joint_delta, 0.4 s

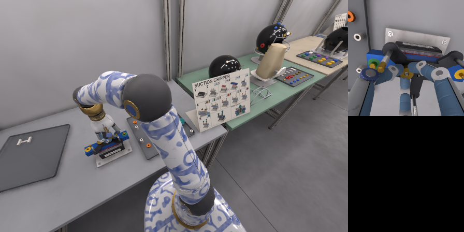R joints -17 22 11 96 -5 62 -39, 478 199 119, 0 0 -100, 37 93 0, 11, tips 0 -12 145, 13 5 146, -13 6 147. Torso joints 512. Base. Head -30 47. Camera 9 111 657, 59 -34 -73, -50 -87 0

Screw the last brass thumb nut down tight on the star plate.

R501501503501499499491506t500496501i503502500m497503500 B500500500
